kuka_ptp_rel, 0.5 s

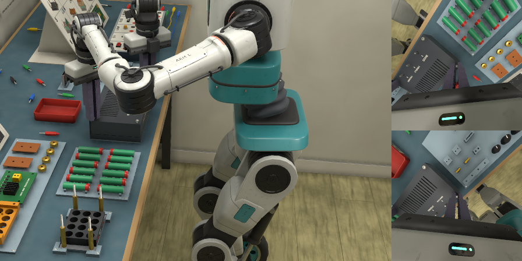R joints 90 22 -97 122 87 -84 -22, 312 -41 80, 0 0 -100, -85 -53 0, 7. L joints 73 36 -75 103 78 -98 21, 446 143 80, 0 0 -100, 70 72 0, 8. Torso joints 347. Base. Camera 178 1660 984, -1 -85 -53, -100 -1 4

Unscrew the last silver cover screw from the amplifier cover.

R: PTP_REL {A1 1.13, A2 0.30, A3 -0.59, A4 0.43, A5 0.75, A6 1.05, A7 -61.59}
R: GRIP(0.4)
L: PTP_REL {A1 -2.36, A2 -0.70, A3 3.51, A4 -0.24, A5 -1.49, A6 -2.44, A7 61.00}
L: GRIP(0.0)
SET_torso({t1 -2.2})
